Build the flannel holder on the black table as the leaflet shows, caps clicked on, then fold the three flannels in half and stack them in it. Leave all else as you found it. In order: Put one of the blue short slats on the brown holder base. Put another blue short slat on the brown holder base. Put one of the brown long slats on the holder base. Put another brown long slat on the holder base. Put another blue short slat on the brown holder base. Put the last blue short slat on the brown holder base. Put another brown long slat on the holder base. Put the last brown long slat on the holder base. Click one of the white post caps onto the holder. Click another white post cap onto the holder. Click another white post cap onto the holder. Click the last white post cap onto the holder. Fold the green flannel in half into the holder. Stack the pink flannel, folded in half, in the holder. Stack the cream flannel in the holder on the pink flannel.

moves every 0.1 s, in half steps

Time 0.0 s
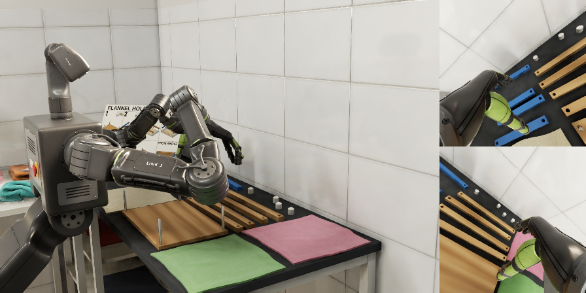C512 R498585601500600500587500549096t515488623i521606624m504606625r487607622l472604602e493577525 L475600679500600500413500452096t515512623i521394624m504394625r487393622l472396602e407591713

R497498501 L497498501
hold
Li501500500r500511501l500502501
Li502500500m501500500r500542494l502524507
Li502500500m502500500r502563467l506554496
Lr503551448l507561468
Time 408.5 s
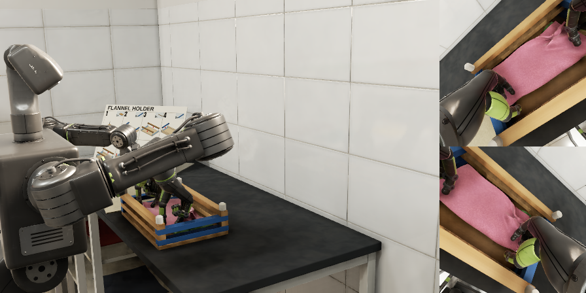C512 R464622579472596494581527552014t515528624i515570624m507544574r490540566l479539559e496547505 L441622621479596481411474463013t515472624i515432624m506456573r490459565l479461559e358568648

R498498496i499500501 L498498496i499499501m500500502r500501501
R498494496i499499501 L498492496i499500501
R497486498i500498501 L498486496i500501501
R499476497i500498501 L499476497i500502501
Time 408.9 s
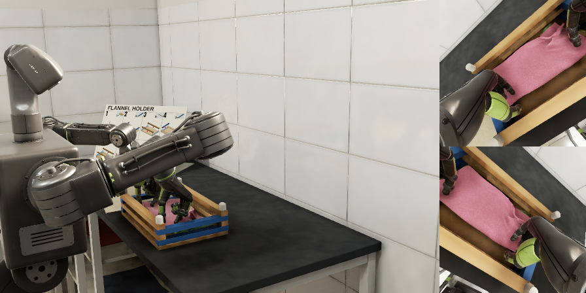C512 R464620579472596494581527552013t515528624i514569626m507544574r490540566l479539560e495547505 L441620621479596481411474463013t515472624i515431626m506457574r490460566l479461559e357568648

R501468498i500497500 L500468500i500503500
R503460499 L502460501
R504458500i501497499 L503458499
R503472499 L503472499i500501500
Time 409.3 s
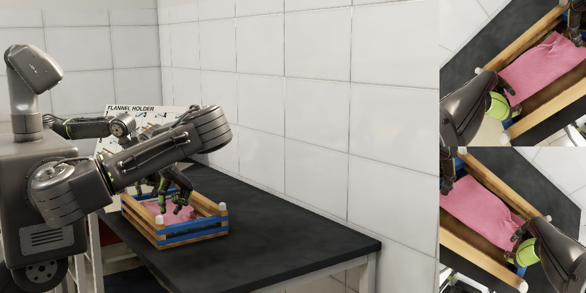C512 R465612579473596494581527552012t515528624i515566625m507544574r490540566l479539560e495543503 L442612622480596481411474463012t515472624i515434626m506456574r490460566l479461559e358567648

R501488498i500499500 L501488498
hold
hold
R504496505502500492500t500499500i500501500 L500494504504498498500
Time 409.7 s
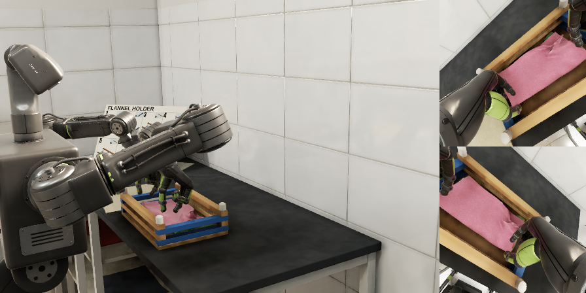C512 R465612580473596494581526552012t515528624i515566626m507544574r490540566l479539560e495542503 L442612622479596482411474463012t515472624i515434626m506456574r490460566l479461559e358566648

R511492513504502481500 L500490512509494494500
R515492518506504478500 L501488517512492491500
R517492522506504478500 L501488522511494490500
R522496522506504478500e479482527 L503486523510494492500
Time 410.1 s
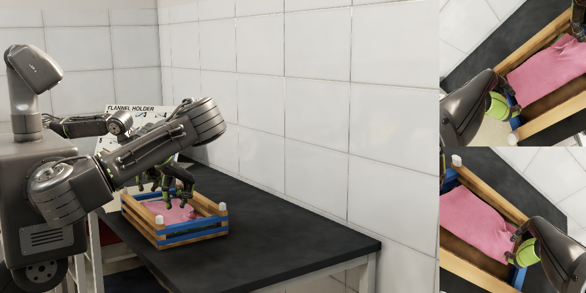C512 R469610585488599498586511551013t515527624i515567626m507544574r490540566l479539560e492539508 L442610627486598488411482457012t515472624i515434626m506456574r490460566l479461559e356566648

R522498525506504478500 L502486520511494493500
R525504529506504478500 L501488517512492491500
R525510529505502480500 L501492514510494492500
R522516522503502488500 L500494507506496494500
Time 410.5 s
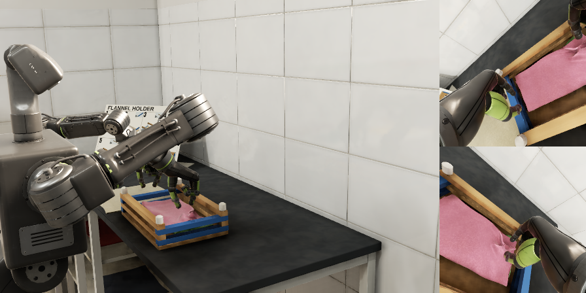C512 R475612591503600502587496549013t515527624i515567626m507544574r490540566l479539560e488538514 L443608631492600495413491452012t515472624i515434626m506456574r490460566l479461559e354566648

R517522515
R512526507
R506530501
R501528498 L499498497
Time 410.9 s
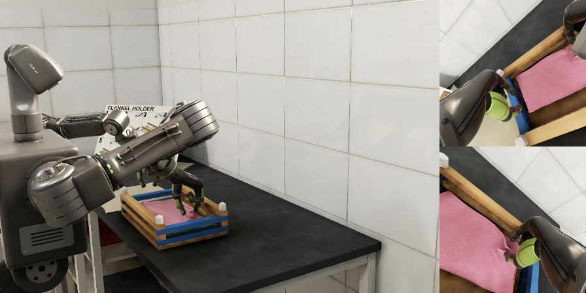C512 R477619593504600502587495549013t515527624i515567626m507544574r490540566l479539560e488542517 L443608631493600496413491451012t515472624i515434626m506456574r490460566l479461559e353566647

R499522497e506526506
R499512497e508524502
hold
hold
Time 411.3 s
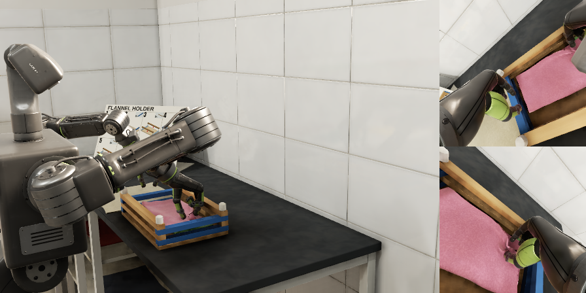C512 R477621593504600502587495549013t515527624i515567626m507544574r490540566l479539560e489546517 L443608631493600496413491451012t515472624i515434626m506456574r490460566l479461559e353566647

hold
R500506500
R500510500t500501500
R500508500
hold
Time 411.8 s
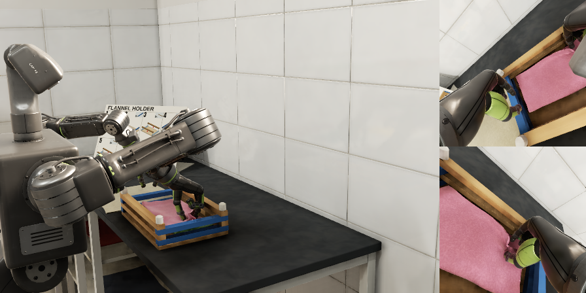C512 R477623594504600502587495549013t515527624i515567626m507544574r490540566l479539560e489547518 L443608631493600495413491451012t515472624i515434626m506456574r490460566l479461559e353566647

hold
hold
Rt500506500i500495500
hold
Ri500494500
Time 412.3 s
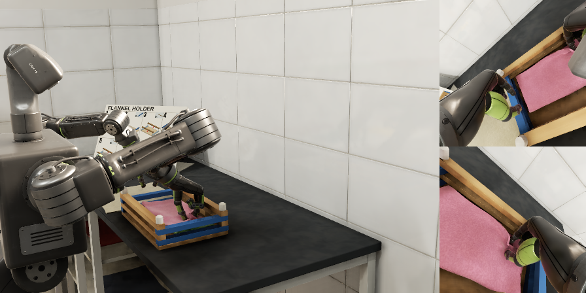C512 R477623594504600502587495549007t515531625i515562626m507544574r490540566l479539560e489547518 L443608631493600495413491451012t515472624i515434626m506456574r490460566l479461559e353566647

Rt500506500i501494500
Ri501494500
Rt500506500i501493500
Rt500507499i501493499
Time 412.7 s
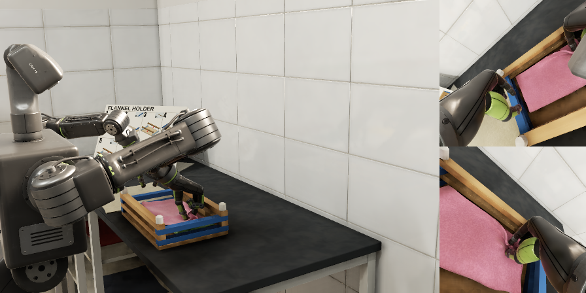C512 R477623594504600502587495549002t515534625i516558627m506544574r490540566l479539560e489547518 L443608631493600495413491451012t515472624i515434626m506456574r490460566l479461559e353566647

Rt500508499i501492499
Ri501492498
Rt501503499i501492498
Rt501506499i501495499
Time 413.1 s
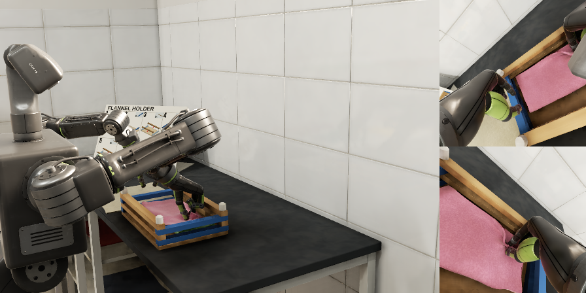C512 R477623594504600502587495549000t515535626i516554626m506544574r490540566l479539560e489547518 L443608631493600495413491452012t515472624i515434626m506456574r490460566l479461559e353566647

Rt502520493i503483493m500500498r500500499l500501498
Rt504533486i506470485m500500497r500500497l501500497
R499498497t503529487i505475487r500500498l501500498
R498496496t502513494i502491495m500499500l501500500
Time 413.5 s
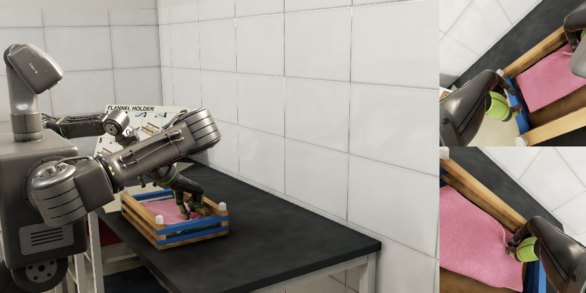C512 R477622594504600502587495549000t515538625i517551625m507544571r490540564l479539557e489547518 L443608631493600495413491452012t515472624i515434626m506456574r490460566l479461559e353566647

R498496496t500495499i499509500m500500502r500500502l500500502
R498494496t500489500i498514500m500500503
R498492496t500487500i498515500
R497488498t500488500
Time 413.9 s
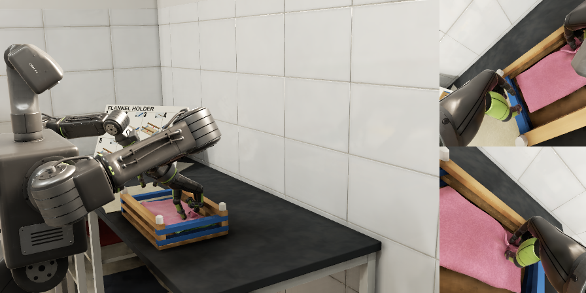C512 R477622593504600502587495548012t515528624i515566625m507544574r490540566l479539559e489546517 L443608631493600495413491452012t515472624i515434626m506456574r490460566l479461559e353566647

R495480497t500492500i500504500
R496470495t500499500i500499500
R497464493t500503500
R496464491
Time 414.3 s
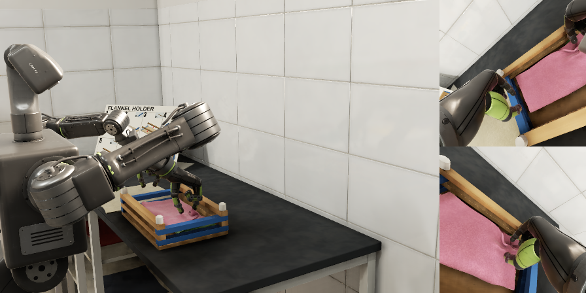C512 R476615593504600503587495548014t515526624i515567625m507544574r490540566l479539559e488543516 L443608631493600495413491452012t515472624i515434626m506456574r490460566l479461559e353566647

R496470491
hold
hold
R498498499
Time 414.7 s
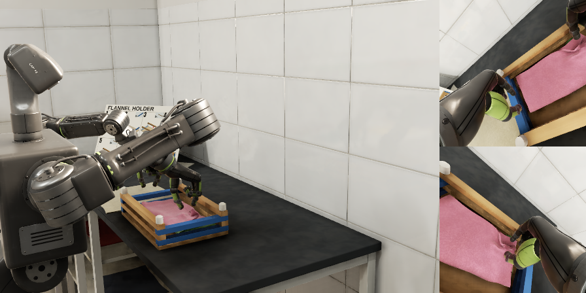C512 R476613592504600503587495549013t515527624i515567625m507544574r490540566l479539559e488541515 L443608631493600495413491451012t515472624i515434626m506456574r490460566l479461559e353566647

hold
R500494496504500493500t500499500i500501500
R501488491510500483500
R503488488512500477500
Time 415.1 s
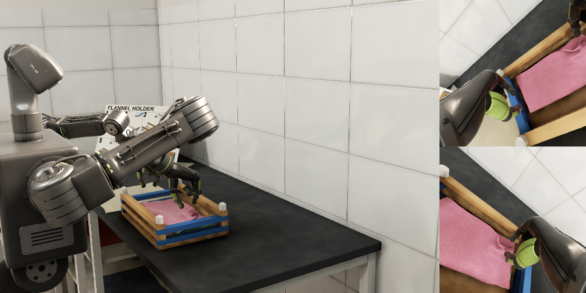C512 R476611591512599507587486548014t515526624i515567625m507544574r490540566l479539559e488540515 L443608631493600495413491451012t515472624i515434626m506456574r490460566l479461559e353566647

R504492486513500475500
R505500484514500473500
R507508481514500473500e501520510
R505514484510500480500e509532508
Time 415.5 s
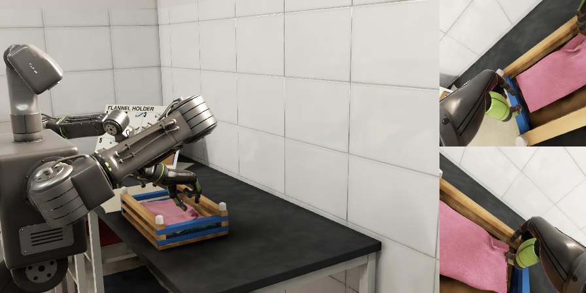C512 R478612589530594517582465546014t515526624i515567625m507544574r490540566l479539559e487540516 L443608631493600495413491451012t515472624i515434626m506456574r490460566l479461559e353566647

R505516491505500491500
R505516496
R504516498e504524505
R503510499e505524503
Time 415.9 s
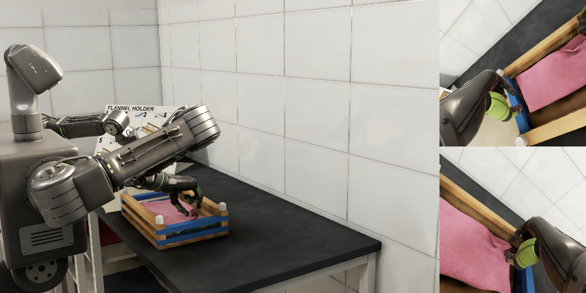C512 R479616588532593518581463545014t515526624i515567625m507544574r490540566l479539559e488545517 L443608631493600495413491452012t515472624i515434626m506456574r490460566l479461559e353566647

Re504512500
hold
R499498497
hold
Rt500504500i500496500
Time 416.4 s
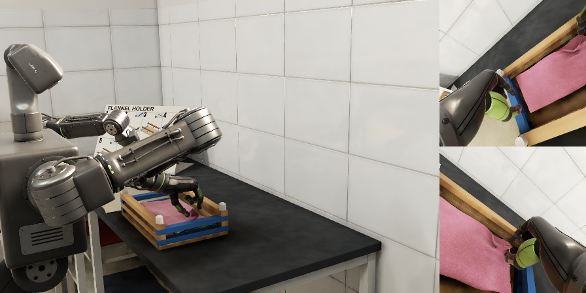C512 R480616589532593518581463545014t515526624i515567625m507544574r490540566l479539559e489546517 L443608631493600495413491452012t515472624i515434626m506456574r490460566l479461559e353566647

R499500497
Ri500496500
Rt500503500i500496500
Rt500503500i500496500
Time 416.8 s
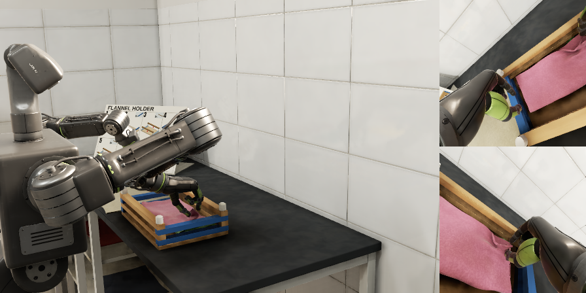C512 R480617589532593518581463545008t515530624i515563625m507544574r490540566l479539559e489546517 L443608631493600495413491451012t515472624i515434626m506456574r490460566l479461559e353566647

Rt500503500i501495500
Rt500503500i501495500
Rt500503500i501495500
Rt500503500i500495500
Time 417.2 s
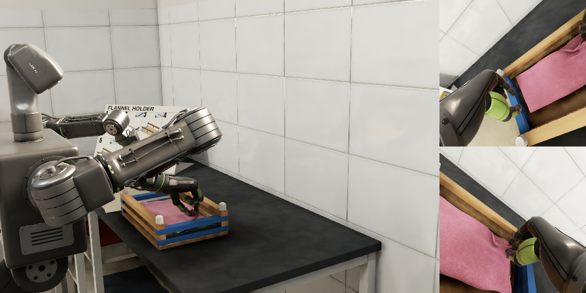C512 R480617589532593518581463545001t515534624i516557626m507544574r490540566l479539559e489546517 L443608631493600495413491451012t515472624i515434626m506456574r490460566l479461559e353566647

Rt500503500i500495500
Rt500503501i501495500
Rt500504500i501495499
Rt500505500i501494499
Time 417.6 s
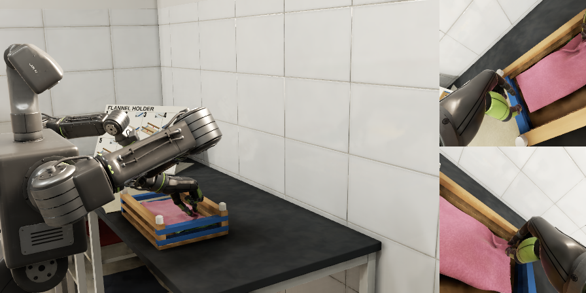C512 R480617589532593518581463545000t515536625i517553626m507544574r490540566l479539559e489546517 L443608631493600495413491452012t515472624i515434626m506456574r490460566l479461559e353566647

Rt500507499
R503500499
R510500499499500497500t500506499
R514502499497500498500t500511497i501491497m500500498r500500499l500500499
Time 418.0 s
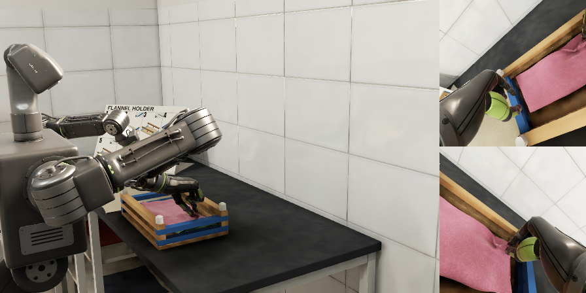C512 R481617589533593518581463546000t515537626i517552626m507544574r490540566l479539559e489546517 L443608631493600495413491452012t515472624i515434626m506456574r490460566l479461559e353566647

R517504499497500498500t501516495i502486495m500500497r500500497l500500497
R518506497t501517494i503485494m500500497l501500497
R518508497497500498500i503485494m500500497r500500497
R517512499497500498500m500500497r500500497l501501498
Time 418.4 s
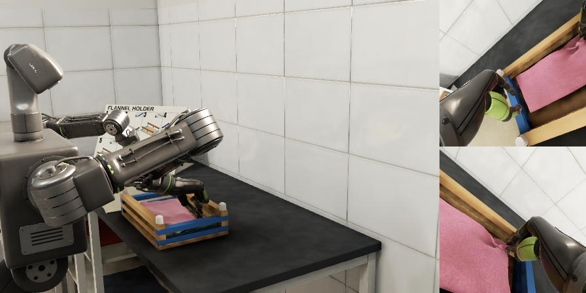C512 R485619589534593515580463546000t517539625i521550626m507544571r490540563l479539556e490547516 L443608631493600495413491451012t515472624i515434626m506456574r490460566l479461559e353566647

R513514501497500498500m500500497l500500498
R512512500m500500497r500500497l500500498
R510512499497500498500m500500497r500500497l500500498
R507508500m500500497l500501498
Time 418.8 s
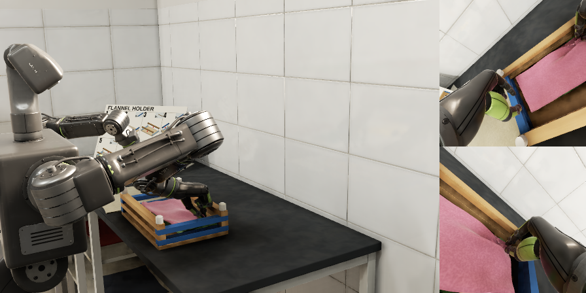C512 R488622589535593513580463547000t517539625i522550625m507544567r491540559l479539554e490548517 L443608631493600495413491452012t515472624i515434626m506456574r490460566l479461559e353566647

R503504499m500500497r500501498l500501498
Rm500500497
Rm500501498r499501498l500501499
Rr499501499
R499500497t499513495i497488495
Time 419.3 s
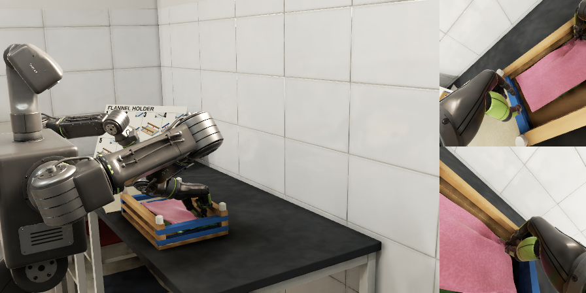C512 R488622590535593512580463548000t517539625i522550626m507545563r490542557l478541551e490549517 L443608631493600495413491451012t515472624i515434626m506456574r490460566l479461559e353566647

R496498495t498506497i495497498m500499504r500500502l501499503
R494498494t498497499i494506500m500500506r500499506l501498507
R497496493t500494500i496510500m500498508
R496486495t502494500i498509499m500499507
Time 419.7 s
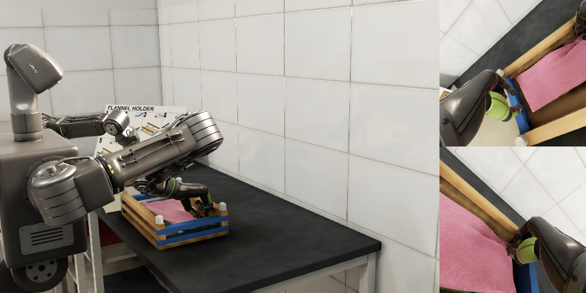C512 R487622589535593512580463548000t515537624i516557625m507543571r490541562l479539558e490548517 L443608631493600495413491451012t515472624i515434626m506456574r490460566l479461559e353566647

R498474496t501494500i499507499m500500502r500500502l500500502
R495462497t501495500i500502500m500500502r500500502
R492454498t500499500r500500502l500500501
R488446497499500506500r500500502
